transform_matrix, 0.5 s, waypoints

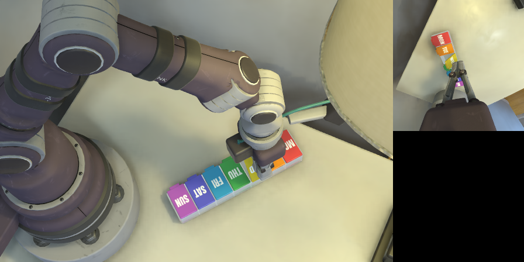R 214 131 786, 0 0 -100, 82 -58 0, 0. Camera 334 -108 1508, -27 31 -91, 88 46 -11
matrix: 0.579 0.815 -0.001 0.214 0.815 -0.579 -0.003 0.131 -0.003 0.001 -1.000 0.786; gripper: 0.000

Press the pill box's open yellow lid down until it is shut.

matrix: 0.579 0.816 0.000 0.193 0.816 -0.579 -0.002 0.146 -0.002 0.001 -1.000 0.761
